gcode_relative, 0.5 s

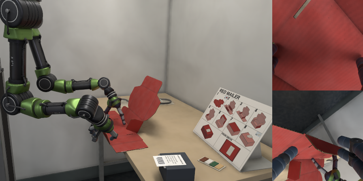R 388 -277 88, 13 68 -72, -83 48 30, 66, tips 0 -42 145, 12 41 146, -12 41 147. L 528 49 26, 0 -1 -100, 64 -77 1, 126, tips 0 75 146, 12 -74 147, -12 -74 147. Base. Camera 174 -1275 553, 34 91 -24, 94 -35 2

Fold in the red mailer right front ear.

T1 G91 G1 X0.0 Y0.0 Z0.0 A0.0 B0.0 C0.0 S66.4
T2 G91 G1 X-0.1 Y-0.5 Z-20.9
